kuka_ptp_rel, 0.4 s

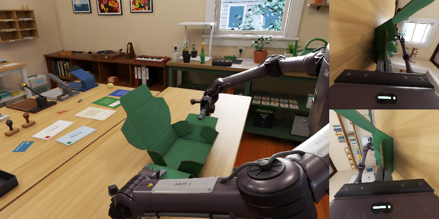R joints 67 55 -92 65 -34 72 122, 545 -218 928, 0 98 -21, 0 -21 -98, 2. L joints 68 54 -93 62 -36 74 120, 546 228 930, 0 -98 -21, 0 -21 98, 2. Torso joints 727. Base. Camera 294 760 1416, 38 -83 -40, -91 -41 -1

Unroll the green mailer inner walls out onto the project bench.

R: PTP_REL {A1 0.99, A2 0.30, A3 -0.88, A4 0.45, A5 -0.58, A6 -0.83, A7 -0.16}
R: GRIP(2.7)
L: PTP_REL {A1 1.00, A2 0.19, A3 -1.00, A4 0.32, A5 -0.55, A6 -0.71, A7 -0.12}
L: GRIP(1.9)
